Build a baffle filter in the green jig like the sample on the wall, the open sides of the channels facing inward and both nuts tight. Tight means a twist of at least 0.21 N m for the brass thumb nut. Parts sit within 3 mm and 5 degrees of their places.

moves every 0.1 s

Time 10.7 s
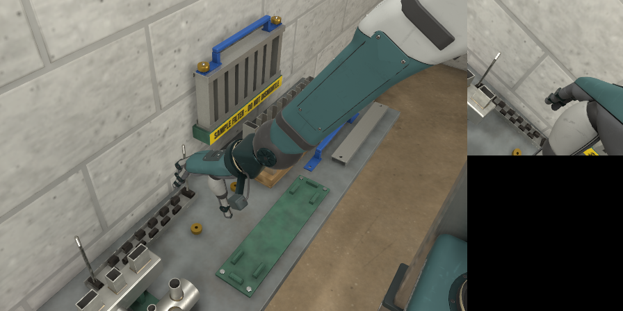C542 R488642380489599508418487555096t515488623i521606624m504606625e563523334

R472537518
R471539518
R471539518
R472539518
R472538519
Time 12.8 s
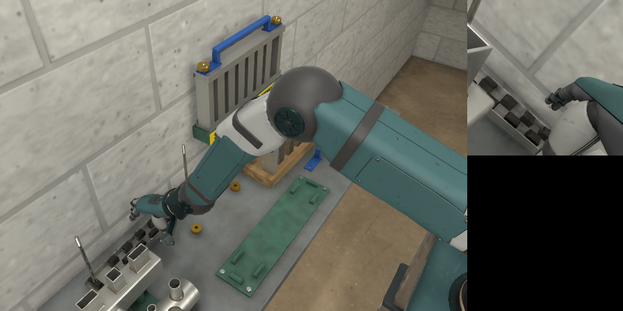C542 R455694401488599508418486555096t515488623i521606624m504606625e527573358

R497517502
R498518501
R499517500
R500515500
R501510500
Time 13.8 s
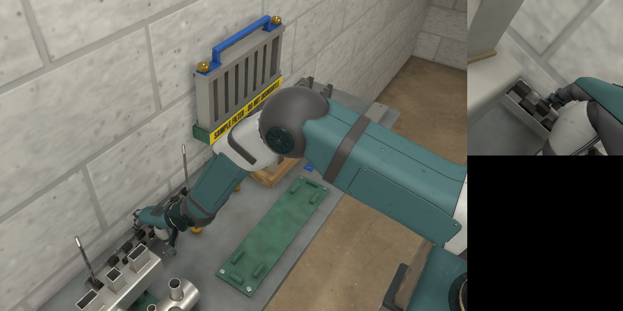C542 R456704401489599507418486555096t515488623i521607624m504607625e525580359

R512501491
R509501494
Ri500497501m500497500
hold
Rt500499500i500496502
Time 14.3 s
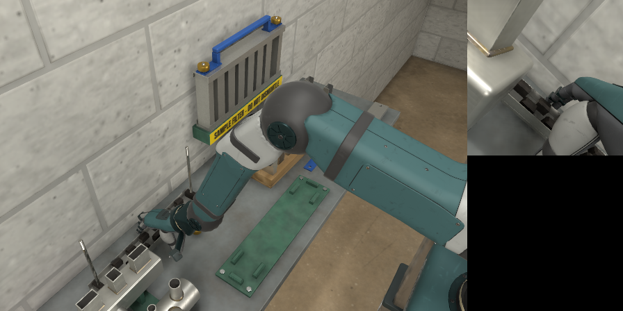C542 R459704399488599507417486555096t515488623i521608623m504608625e526578359

R501500499t500505501i500493502
R500493499t500512501i500497501m500498501
R499485500t500513501
R497476503499500498500t500511501i500501500
R494470506497500496500i500503499
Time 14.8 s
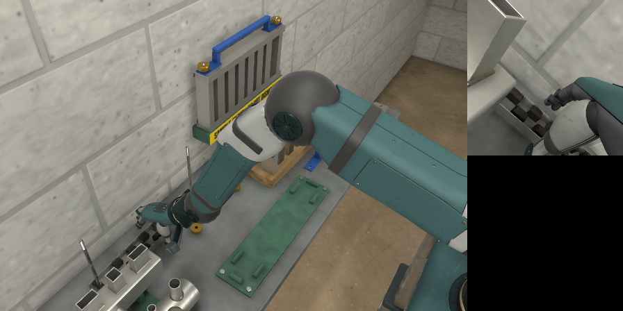C542 R458698399489599507417487555089t515501626i521603625m504606626e527574358

R492469507496500494500
R492472507496500493500t500502498
R494482505496500494500t500503499i500498501
R496493503497500496500t500506500i500489503m500495500
R498506502t500504500i500497501
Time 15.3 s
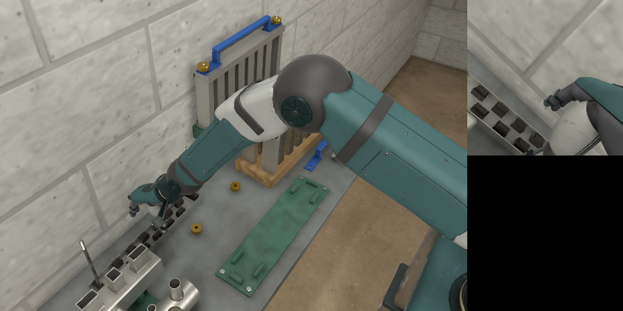C542 R455687402500600500417500555077t515508625i521597627m504603626e529567357

R500514501t500502500i500491500m500489500
R500511500500500500500m500489500
Ri500493499m500489500
Ri500493499m500489500
Ri500498500m500495500
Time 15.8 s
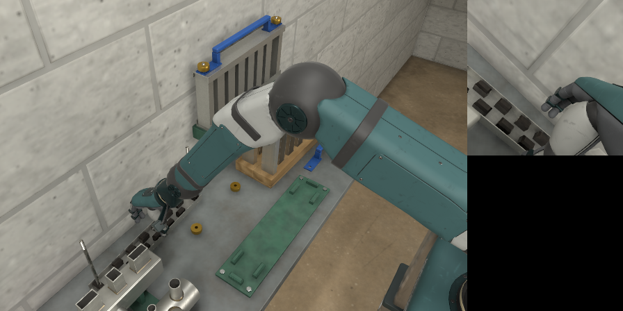C542 R455691402500600500417500555063t515509625i521588626m504587626e528570358

Ri500497500m500496500
R500502500t500507500i500496500m500498500
R499508501501500501500t500500499i500497500
R497516502502500502500t500505500i500498500m500497500
R497521502502500503500t500497500m500500499
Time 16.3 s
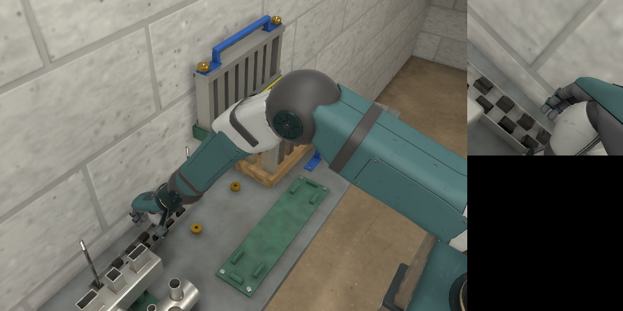C542 R454695402498600502417497555056t515513624i521584626m504583626e527573358

R497522502502500503500
R498522501m500501500
R499519501
R500512500
hold
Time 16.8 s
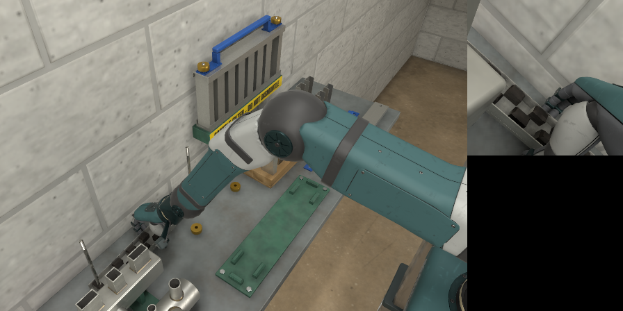C542 R453704403496600503417495555059t515510624i521584626m504584625e525582359

hold
R501500500
Rt500506500i500495500m500494500
R500500500t500512500i500489500m500488500
Rt500512500i500489500m500488500
Rt500511500i500501500m500501500
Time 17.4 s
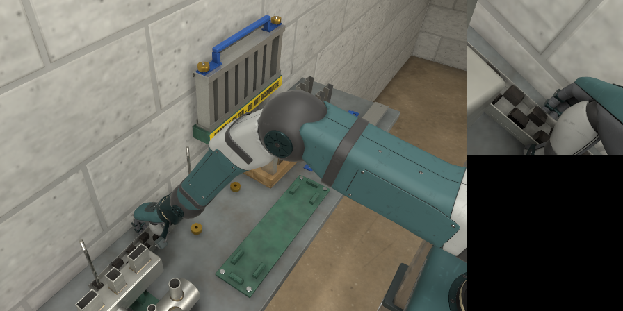C542 R453704403496600503417495555045t515518625i521578626m504578626e525582360

Rt501508499i500494499m500497499
Rt502522494i500484496m500491497
Rt503534488i499472493m500484495
Rt503535487m500484495
Rt504538486i499471492m500483495
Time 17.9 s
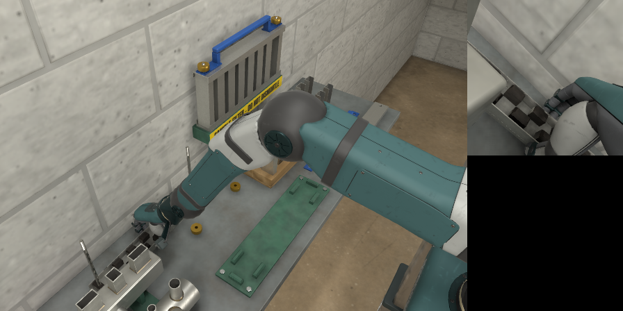C542 R453704403496600503417495555043t515520624i520578625m504578625e525582360

hold
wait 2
R501491500
R501481500
R502466499
R505456498
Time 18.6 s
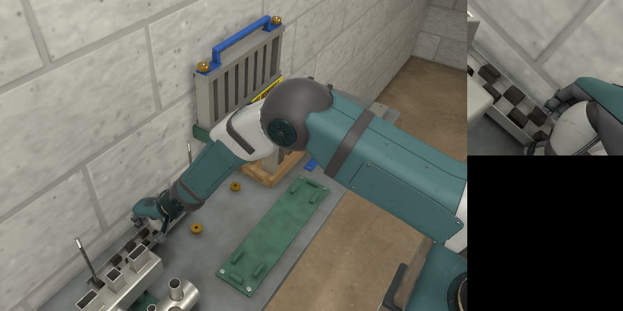C542 R454697402496600503417495555042t516519624i520577625m503577625e526577359

R508446496
R509442494
R509441494
R509444493
R510444493t502539485i500473492m501485496
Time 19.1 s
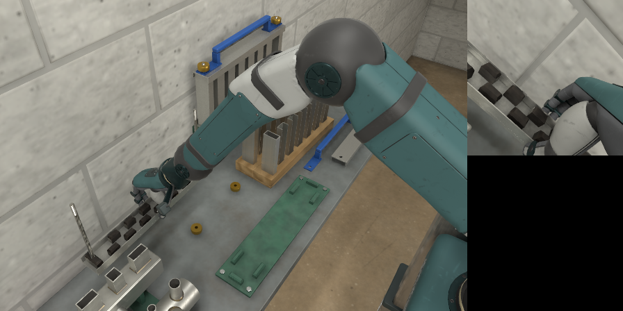C542 R459670399496600503417495555042t516519624i520577625m503577625e534554353

R512445492
R517451490
R523459488
R529471485500501500500
R535481482
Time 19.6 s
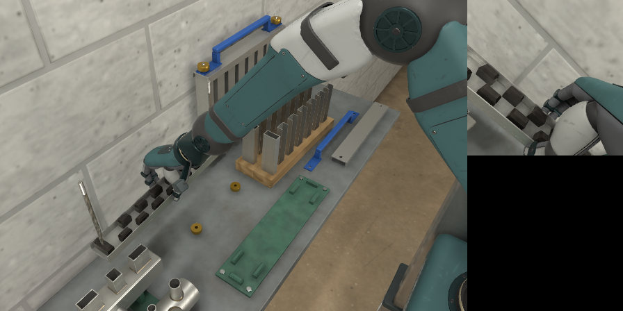C542 R468652394496600503417494556043t515519624i521576625m504577625e547536345

R541492478
R544498476500501500500
R546503475
R546505475499502499500
R544505476
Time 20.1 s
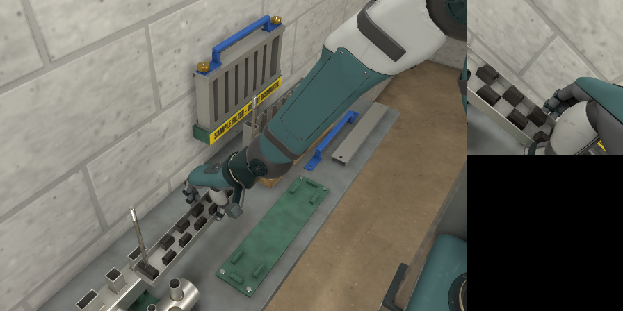C542 R491652382496600504418494557043t515519624i521576625m504577625e558527339

R541504478500501500500
R533502481500501500500
R524501486
R513499493
R505498498
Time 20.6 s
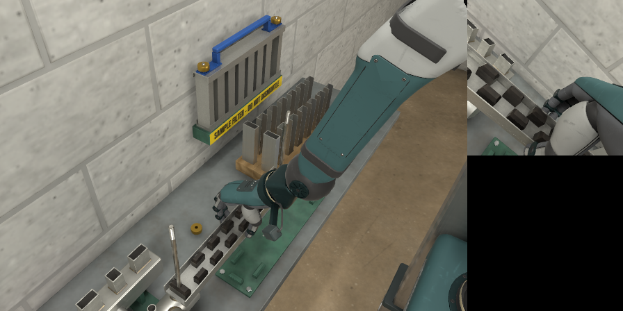C542 R506655374496600504419494559043t515519624i521576625m504577625e563524336

hold
hold
B499500500
B492500500
B480500501
